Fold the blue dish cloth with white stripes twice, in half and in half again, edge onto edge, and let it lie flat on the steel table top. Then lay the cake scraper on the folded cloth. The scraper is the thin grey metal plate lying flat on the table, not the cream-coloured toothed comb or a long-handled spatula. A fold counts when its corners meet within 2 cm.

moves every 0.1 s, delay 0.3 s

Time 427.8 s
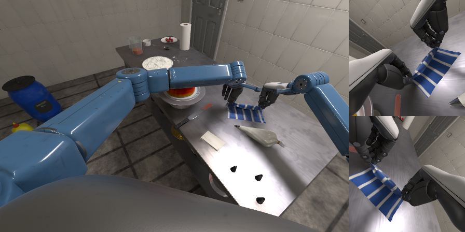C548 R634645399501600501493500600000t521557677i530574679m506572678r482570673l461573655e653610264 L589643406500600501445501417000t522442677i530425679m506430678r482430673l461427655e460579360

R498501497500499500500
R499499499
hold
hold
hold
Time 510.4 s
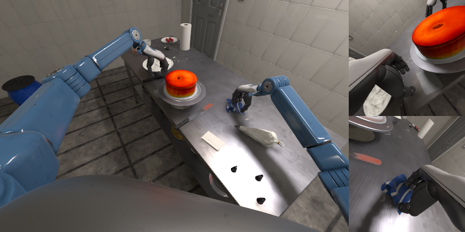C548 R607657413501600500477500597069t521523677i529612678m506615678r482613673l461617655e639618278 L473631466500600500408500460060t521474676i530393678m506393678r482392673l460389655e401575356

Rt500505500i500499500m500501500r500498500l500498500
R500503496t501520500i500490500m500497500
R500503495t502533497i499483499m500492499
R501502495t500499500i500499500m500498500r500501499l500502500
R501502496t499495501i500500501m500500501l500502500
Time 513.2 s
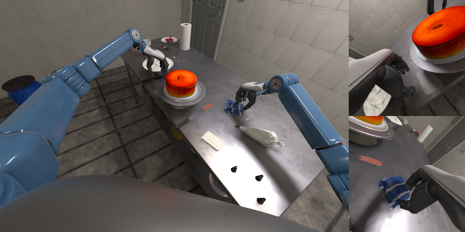C548 R609650409499600503472497596050t521532677i530602678m506605678r482602672l461605655e643616274 L473631465500600500408500460060t521474676i530393678m506393678r482392673l460389655e400575356

R511490496505491503500r500504500
R511490496505492503500
R511489496505492503500
R510491496504493502500
R507493498503495502500
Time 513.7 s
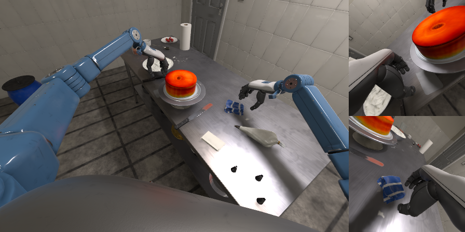C548 R614645408494599512457486589073t521519677i530614678m506614678r482614672l461617655e647615269 L473631465500600500408500460060t521474676i530393678m506393678r482392673l460389655e400575356

hold
R501498499500499501500
hold
hold
R496501498499501499500t500504500i500497500m500498500r500498500l500498500
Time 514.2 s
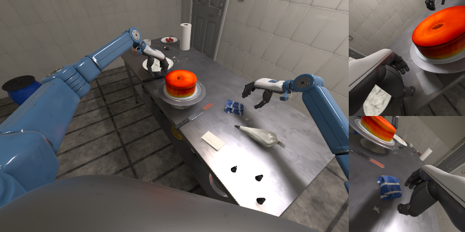C548 R618641407489598517449480584073t521519677i530614678m506614678r482615672l461617655e649615267 L473631466500600500408500460060t521474676i530393678m506393678r482392673l460389655e400575356

R492502499497502498500t500507500i500494500m500494500r500494500l500495500
R489503499496503497500t500510500i500491500m500491500r500491500l500492500
R488503499496503497500t500511500i500490500m500490500r500490500l500490500
R487503499496503497500t500509500i500494500m500495500r500495500l500490500
R487503499495503497500t500502500i500494500m500495500r500495500l500496500
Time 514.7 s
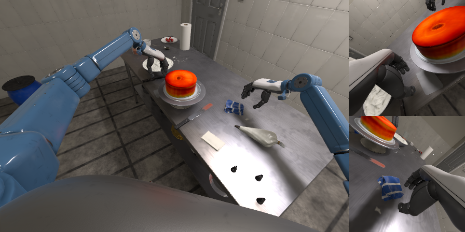C548 R616642407491599514450483585064t521524677i530609678m506610678r482610672l461613655e648614268 L473631466500600500408500460060t521474676i530393678m506393678r482392673l460389655e400575356

R487503499495503497500t500498500i500499500m499500500r500496500l500497500
R488503499496503497500t500506499i500495499m500498500
R488503499496503497500t500501500i500499500r500499500
R489503499496503498500t500501500i500498500m500499500r500499500
R490505499496502498500t501509498i500495499m500497499
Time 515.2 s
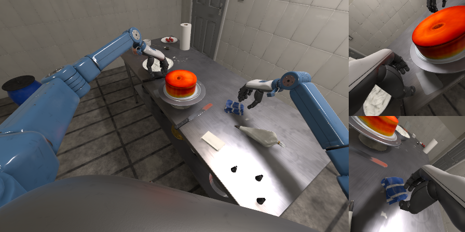C548 R610645407497600506455493589047t521532677i530599678m505601678r482600672l461603655e646614272 L473631465500600500408500460060t521474676i530393678m506393678r482392673l460389655e400575356

R492507499497502498500t500501500i500501500m500499500
R495507499i500502500m500499500
R498506498t499495501
hold
hold
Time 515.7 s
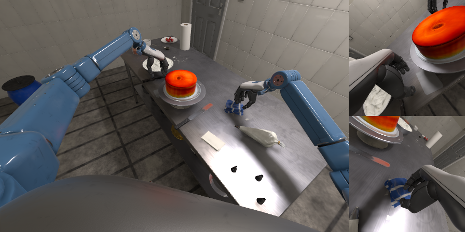C548 R605648406501600499459501591038t522538676i530596678m506599677r482599672l461602655e644614276 L473631465500600500408500460060t521474676i530393678m506393678r482392673l460389655e400575356

R500499499
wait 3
R500502500499500500500
R499506500
R498507501
R499507502
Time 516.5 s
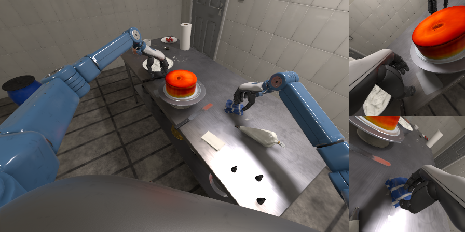C548 R605650406501600499459501591042t521535676i530598678m506599678r482599672l461602655e643614276 L473631465500600500408500460060t521474676i530393678m506393678r482392673l460389655e400575356

R499506502
R499507502
R498507501
R499506500
R499503500
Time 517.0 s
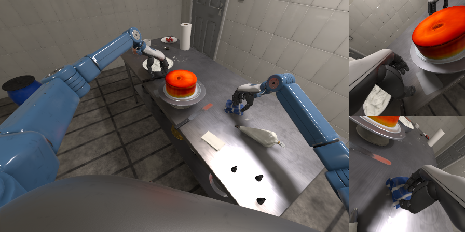C548 R605654407501600498459502591042t521535676i530598678m506599678r482599672l461602655e642615277 L473631465500600500408500460060t521474676i530393678m506393678r482392673l460389655e400575356

hold
R500499499
hold
hold
R500500499i500501500
